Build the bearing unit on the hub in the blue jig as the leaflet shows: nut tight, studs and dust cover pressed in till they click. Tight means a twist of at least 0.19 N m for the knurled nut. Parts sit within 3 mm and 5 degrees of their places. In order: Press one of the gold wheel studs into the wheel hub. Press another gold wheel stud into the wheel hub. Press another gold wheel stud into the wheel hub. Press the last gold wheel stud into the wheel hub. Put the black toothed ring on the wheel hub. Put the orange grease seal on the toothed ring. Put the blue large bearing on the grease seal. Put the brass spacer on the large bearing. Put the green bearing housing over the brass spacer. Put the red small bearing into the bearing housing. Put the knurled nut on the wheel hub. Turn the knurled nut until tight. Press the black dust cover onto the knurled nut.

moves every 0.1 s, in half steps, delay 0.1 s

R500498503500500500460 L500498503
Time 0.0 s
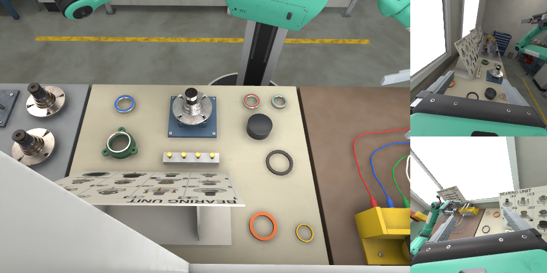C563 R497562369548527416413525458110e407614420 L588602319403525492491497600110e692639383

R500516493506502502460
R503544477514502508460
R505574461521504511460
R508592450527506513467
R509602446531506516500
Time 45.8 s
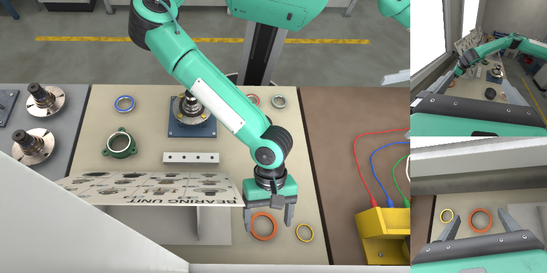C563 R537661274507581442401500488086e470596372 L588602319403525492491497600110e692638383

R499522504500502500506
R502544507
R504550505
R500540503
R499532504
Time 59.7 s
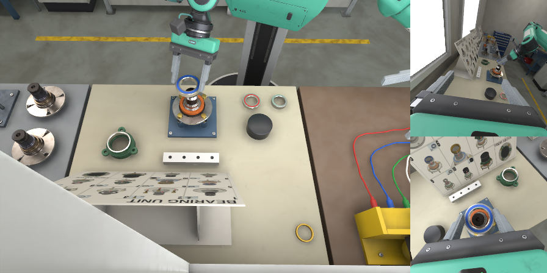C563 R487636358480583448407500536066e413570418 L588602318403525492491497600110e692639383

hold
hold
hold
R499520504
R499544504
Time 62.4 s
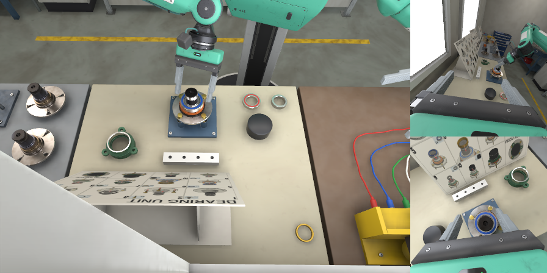C563 R491640352483582446404500529077e415573413 L588602319403525492491497600110e692639383

R561488413496484499500e551500441
R566498414496482499500e553506440
R566502417496482499500e552512442
R568508418496482499500e554518443
R569512417493482500500e559522442
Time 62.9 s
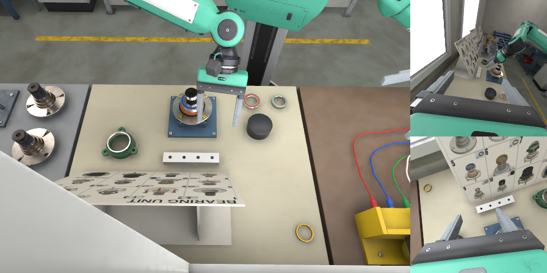C563 R508638329492581442401500514077e428572399 L588602319403525492491497600110e692639383

R570514418493482500500e559524447
R568518421496482499500e559528449
R569520419496482499500e562530452
R568522421496482499500e565530454
R570524422493482500500
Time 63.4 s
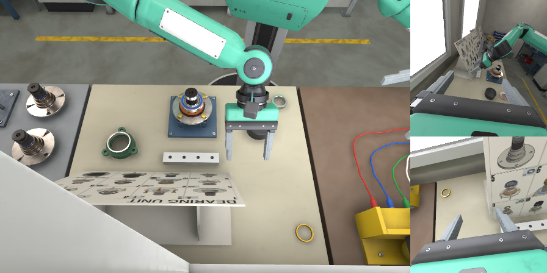C563 R524642309501579439400501500077e443577386 L588602319403525492491497600110e692638383

R568524424494482498500
R570528425496482499500
R570528425496482499500
R570532428494482501500
R570534428493482500500e585546472
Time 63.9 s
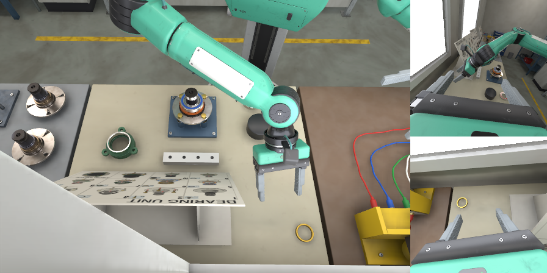C563 R545650287512577438402501482077e461587375 L588602319403525492491497600110e692638383

R569536432494482498500
R562536442496484499500
R551536456496488499500
R539532472496490499500
R525526487497492500500
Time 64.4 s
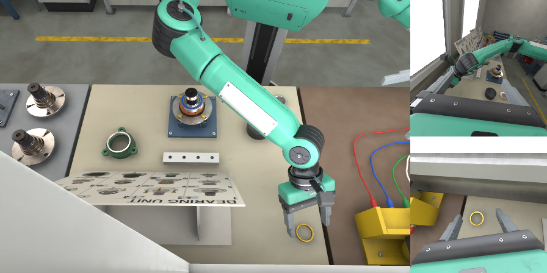C563 R561659271521575438405500469077e482599370 L588602318403525492491497600110e692638383

R511516499497496500500
hold
R498500503
hold
R500502503500500500488
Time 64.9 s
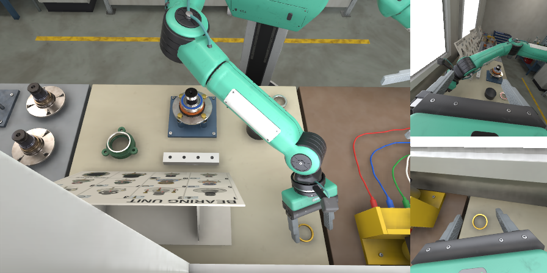C563 R563662270522575437406500467077e486603369 L588602319403525492491497600110e692638383

R501520506
R501540508
R500546507
R501542506
R500532503
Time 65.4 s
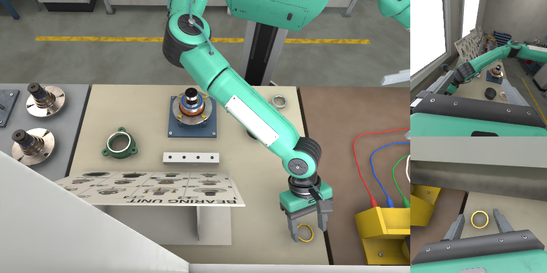C563 R564670270522575437406500467065e487607369 L588602319403525492491497600110e692638383

R498520503
R498508503
hold
hold
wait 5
R499496504500500500468
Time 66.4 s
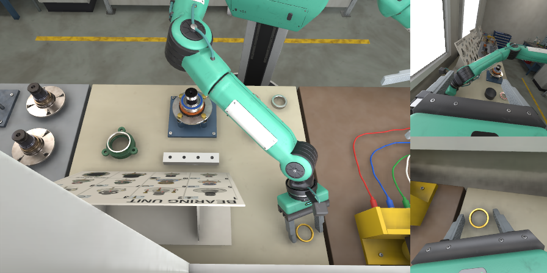C563 R564675270522575437406500467065e488610369 L588602319403525492491497600110e692638383

hold
R499496502
R499496502
hold
hold
hold
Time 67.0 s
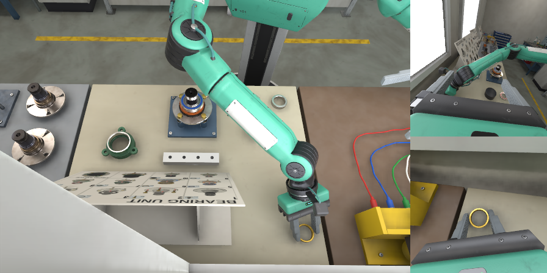C563 R564674270522575438406500467044e488610369 L588602319403525492491497600110e692638383

R483478519500498500500
R465460536
R443452555500496500500
R432454569500494500500e399452516 Le500502500
R426456577501494498500e392450526
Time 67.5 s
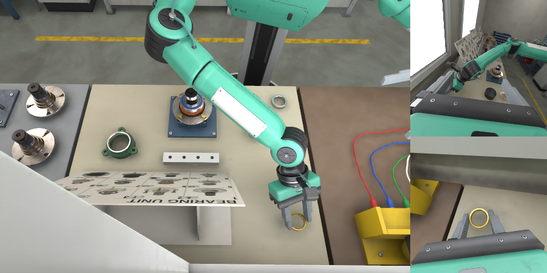C563 R556667278523575438406500465044e477604370 L588602319403524492491497600110e692638383

R428460578e401456530
R428462578503496500500
R426462577502494501500
R424462580500494500500
R425464581500494500500e411468553
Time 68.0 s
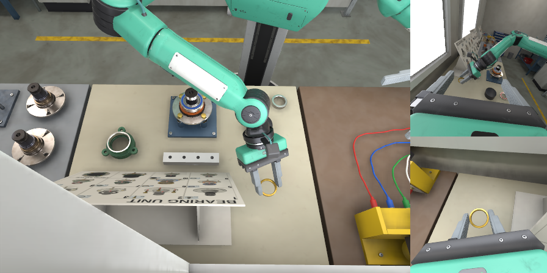C563 R537657297526575439408500461044e450592379 L588602319403524492491497600110e692638383

R425464581500494500500e414466560
R425464581503494500500e419470564
R427466582503494500500e418474571
R428466581e427474572
R427468582500496500500e425480581
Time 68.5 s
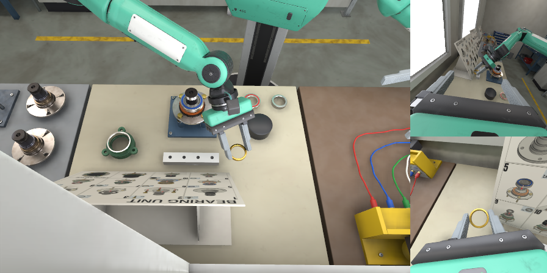C563 R519648317529575440410500456044e427585396 L588602319403524492491497600110e692638383

R427468582500494500500e428482588
R428472584500494500500e435484591
R429472586500494500500
R433474587500494500500
R436476587503494500500
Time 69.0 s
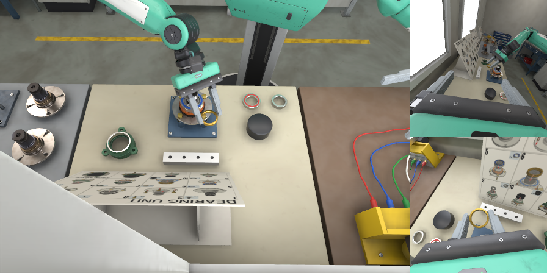C563 R500641338532574441412500452044e409580419 L588602319403524492491497600110e692639383

R442482582e458498601
R456490574500496500500
R475500559500496500500
R490506543
R497508523
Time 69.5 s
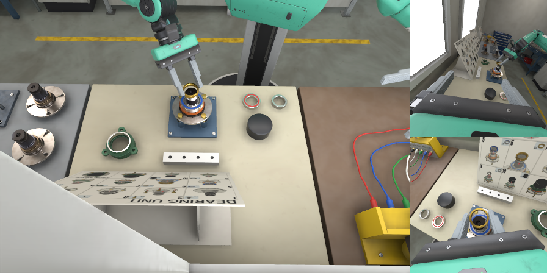C563 R489638357534574442414500449044e398581444 L588602319403525492491497600110e692639383

hold
hold
hold
R502504501
R502510501
R502516501
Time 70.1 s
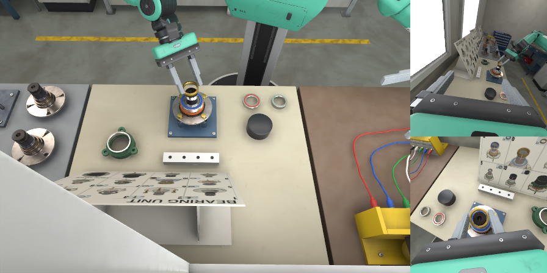C563 R489640358534575443414500449044e397583446 L588602319403525492491497600110e692639383

R499518502
R499526502
R500534503e500512490
R500538503
R500532503
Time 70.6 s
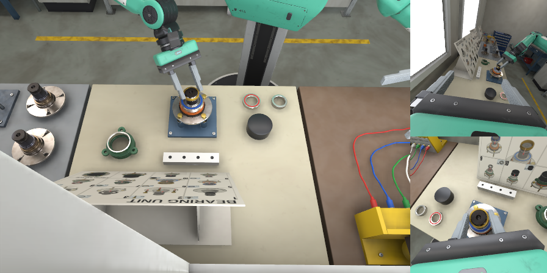C563 R489645358534575443414500449044e397586444 L588602319403525492491497600110e692639383

R498522503
R498512503
hold
hold
hold
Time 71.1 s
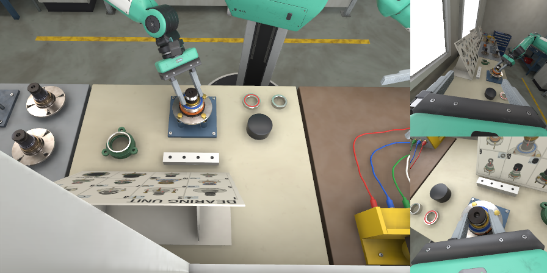C563 R489652358534574443414500449044e397589443 L588602319403525492491497600110e692639383

R500500503500500500514
R500500503500500500510
hold
hold
hold
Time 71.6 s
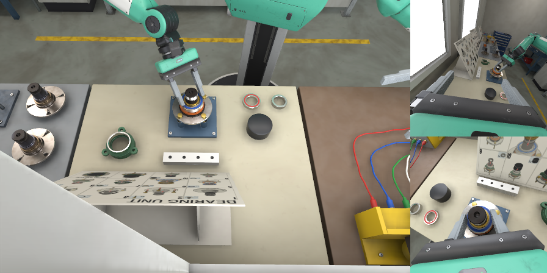C563 R489652358534575443414500449054e397589443 L588602319403525492491497600110e692639383

hold
hold
hold
R499500502
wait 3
R491478511500504500534
R481456518500510500500
R453444519502516501500e490478556
R425446513502522501500e490480573
R406462494502526501500
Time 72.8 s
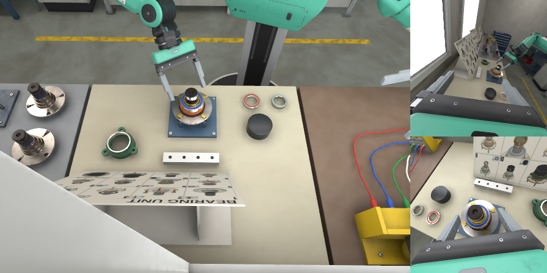C563 R487646360531575441412500453087e396586449 L588602319403525492491497600110e692639383

R398484475503528500500
R400502459503526500500
R402512450502526501500
R409520445502526501500e501502488
R413526443502528501500e503498477
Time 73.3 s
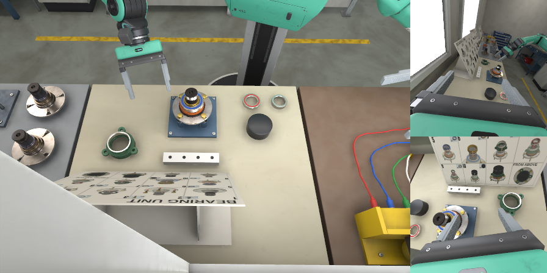C563 R460641353516576437403501476088e394588461 L588602319403525492491497600110e692639383

R419530441502528501500
R425536440500526503500
R440540444500524503500
R456540452502520501500
R478534463502514501500e509502452
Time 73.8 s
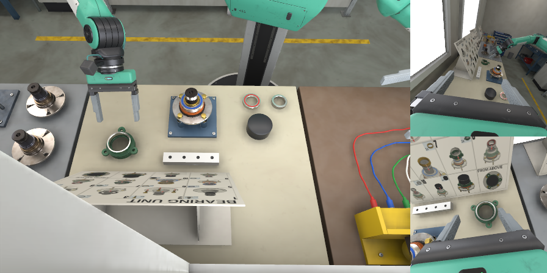C563 R440649339502577436400500498088e395589453 L588602319403525492491497600110e692638383

R489526474499510502500
R499512489499506502500
R501506498
R502498501
hold
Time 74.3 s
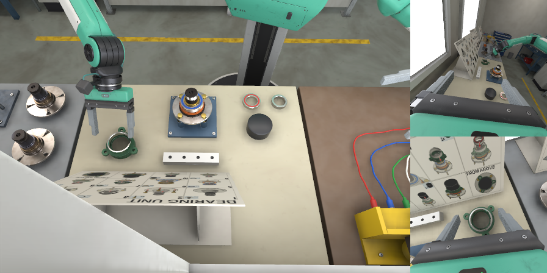C563 R436656331495578437400500508088e396590446 L588602319403525492491497600110e692638383

R499502502
R499520502
R500540500
R500548500
R499546502
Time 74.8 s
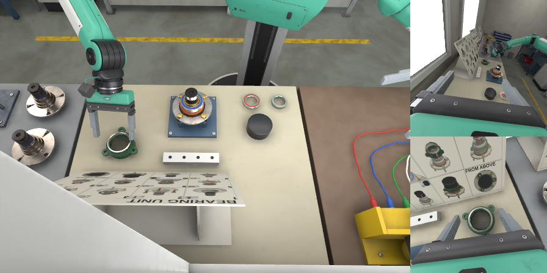C563 R436660331495578437400500508088e396592445 L588602319403525492491497600110e692638383

R500534503
R500520503e503504490
R500508503
R500502503
hold
